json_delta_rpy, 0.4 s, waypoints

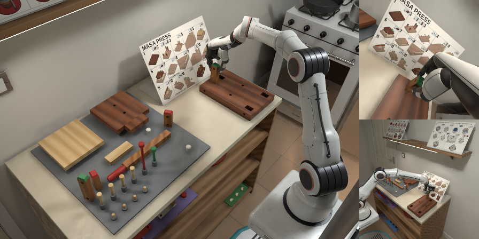R 749 -281 129, 0 2 -100, 100 0 0, 20, tips 21 38 176, 21 94 178, 9 64 89, -15 61 79, -31 60 72. Base. Camera -50 762 1070, 50 -50 -71, -70 -71 1

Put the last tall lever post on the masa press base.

{"arm": {"position": {"x": -0.1, "y": 0.0, "z": 0.4}, "rotation": {"roll": -0.9, "pitch": -0.1, "yaw": -0.1}, "grip": 0.29, "thumb": {"thumb_x": 0.9, "thumb_y": -13.8, "thumb_z": 0.0}, "index": {"index_x": 0.0, "index_y": 13.7, "index_z": 0.0}, "middle": {"middle_x": 0.0, "middle_y": -0.8, "middle_z": 9.4}, "ring": {"ring_x": 0.1, "ring_y": -3.2, "ring_z": 7.6}, "little": {"little_x": 1.2, "little_y": -4.0, "little_z": 7.5}}, "base": {"forward": 0.1, "left": 0.1, "turn_left": 0.0}}
